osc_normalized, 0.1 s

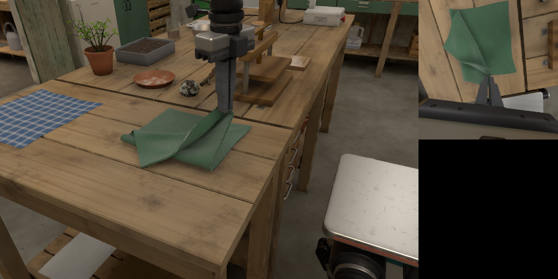R 529 163 962, 0 0 -100, -34 -94 0, 5. Camera 265 761 1280, 39 -76 -53, -90 -44 -2

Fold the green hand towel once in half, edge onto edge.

[-0.002, -0.081, -0.074, 0.000, 0.001, -0.106, 0.94]
